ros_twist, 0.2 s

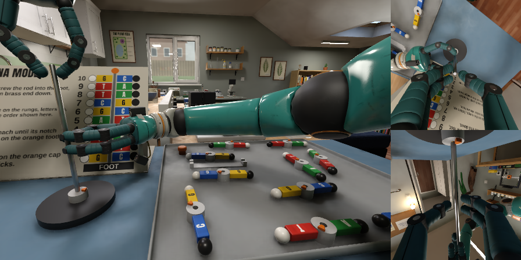R 530 41 125, -30 95 1, -95 -30 0, 16, tips 0 -17 145, 12 17 147, -12 16 147. L 533 51 241, 0 1 -100, -18 98 1, 9, tips 0 14 145, 12 -13 147, -12 -12 147. Base. Head -24 15. Camera 191 -38 217, 88 -39 -26, -40 -91 0

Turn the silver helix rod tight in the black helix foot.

right_twist: {linear: {x: 0.000, y: 0.000, z: 0.000}, angular: {x: 0.00, y: 0.00, z: 0.00}}
right_gripper: {position: 0.017}
right_thumb: {thumb_x: 0.000, thumb_y: 0.000, thumb_z: 0.000}
right_index: {index_x: 0.000, index_y: 0.000, index_z: 0.000}
right_middle: {middle_x: 0.000, middle_y: 0.000, middle_z: 0.000}
left_twist: {linear: {x: -0.002, y: 0.001, z: 0.002}, angular: {x: -0.02, y: -0.04, z: -0.09}}
left_gripper: {position: 0.002}
left_thumb: {thumb_x: 0.000, thumb_y: -0.013, thumb_z: 0.000}
left_index: {index_x: 0.000, index_y: 0.014, index_z: 0.001}
left_middle: {middle_x: 0.000, middle_y: 0.014, middle_z: 0.001}
cmd_vel: {linear: {x: 0.000, y: 0.000}, angular: {z: 0.00}}
head: {pan: 0.00, tilt: 0.00}
